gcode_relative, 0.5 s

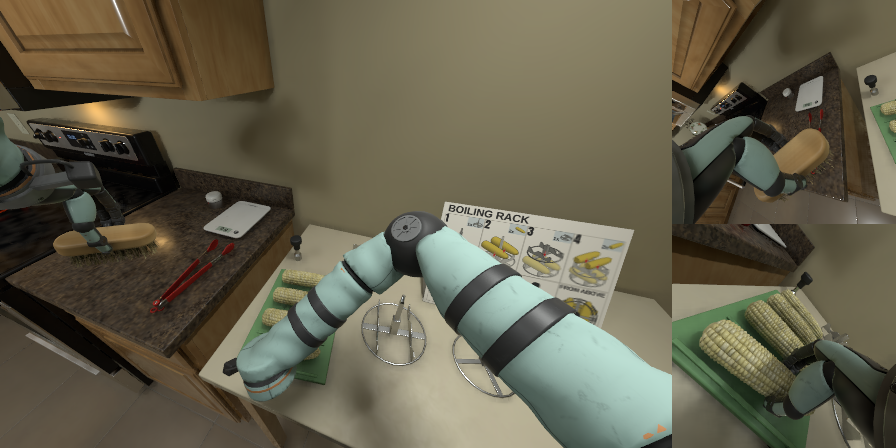R 371 70 894, 0 0 -100, 96 -27 0, 33, tips 12 17 104, 18 62 105, 4 63 105. L 401 305 1234, 0 0 -100, -94 -34 0, 37, tips 12 -13 105, 17 -62 105, 3 -63 105. Base. Camera 118 -5 1448, 80 -7 -60, -8 -100 1

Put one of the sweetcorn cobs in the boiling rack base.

T1 G91 G1 X0.0 Y0.6 Z14.5 A0.0 B0.0 C0.0 S16.4
T1 M100 (thumb) 0.4 3.6 -2.4
T1 M100 (index) 0.1 -4.2 -2.6
T1 M100 (middle) 0.0 -4.6 -1.4
T2 G91 G1 X0.0 Y0.0 Z0.0 A0.0 B0.0 C0.0 S22.0
T2 M100 (thumb) -1.0 0.3 -0.9
